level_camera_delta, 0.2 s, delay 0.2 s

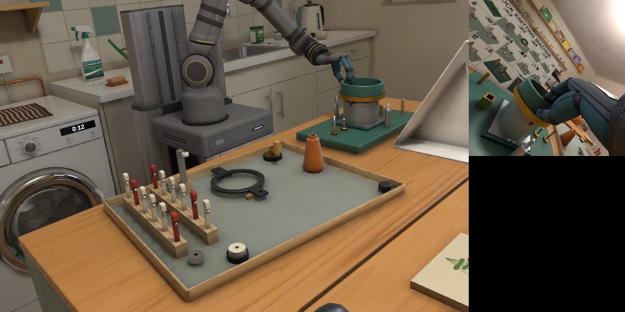R 298 271 1203, 26 84 -47, 40 -54 -74, 7, tips 13 30 104, 18 48 105, 4 50 105. Base. Camera 1264, -3 36 93, 100 9 0

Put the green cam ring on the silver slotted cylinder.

R496508500488500491493t502517494i499489495m500491495 B500500500
